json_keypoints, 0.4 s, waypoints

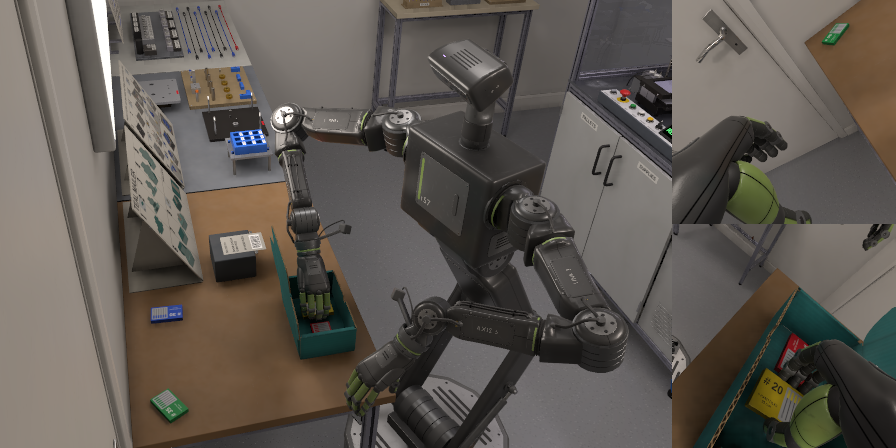R 332 -139 29, 0 0 -100, 32 95 0, 42, tips 15 20 124, 21 78 125, 4 78 125, -13 78 122, -27 75 109. L 450 243 152, -2 0 -100, -98 18 2, 72, tips 15 -3 125, 21 -90 125, 4 -90 125, -12 -91 122, -27 -93 108. Base. Camera 1071 961 1278, -46 -65 -60, -83 55 4
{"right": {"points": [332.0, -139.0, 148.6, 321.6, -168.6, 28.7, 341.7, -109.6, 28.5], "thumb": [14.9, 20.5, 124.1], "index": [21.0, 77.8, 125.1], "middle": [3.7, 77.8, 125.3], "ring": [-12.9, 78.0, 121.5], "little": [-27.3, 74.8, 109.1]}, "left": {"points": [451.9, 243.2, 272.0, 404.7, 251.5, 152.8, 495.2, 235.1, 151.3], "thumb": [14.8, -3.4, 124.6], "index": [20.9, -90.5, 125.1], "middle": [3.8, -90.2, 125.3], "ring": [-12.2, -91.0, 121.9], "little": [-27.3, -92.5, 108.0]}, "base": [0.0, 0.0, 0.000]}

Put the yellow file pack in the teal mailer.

{"right": {"points": [332.3, -140.2, 136.8, 324.3, -163.6, 16.8, 340.3, -116.8, 16.8], "thumb": [15.0, 19.3, 124.2], "index": [21.1, 78.9, 125.1], "middle": [3.8, 78.7, 125.2], "ring": [-12.8, 79.1, 121.5], "little": [-27.6, 75.2, 109.0]}, "left": {"points": [451.7, 243.1, 272.1, 404.4, 251.5, 152.9, 495.1, 235.1, 151.3], "thumb": [14.8, -3.2, 124.5], "index": [20.9, -90.6, 125.1], "middle": [3.9, -90.4, 125.3], "ring": [-12.2, -91.2, 121.9], "little": [-27.4, -92.6, 108.0]}}
